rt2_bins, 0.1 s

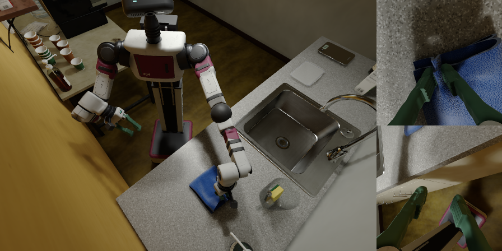R 400 -68 1076, 14 65 -75, 22 -76 -61, 38. L 624 354 937, 18 11 -98, 54 -84 0, 8. Camera 786 198 1791, -51 -3 -86, -7 100 1

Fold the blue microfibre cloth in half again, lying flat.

0 128 128 128 128 128 128 158 128 128 130 128 128 128 244
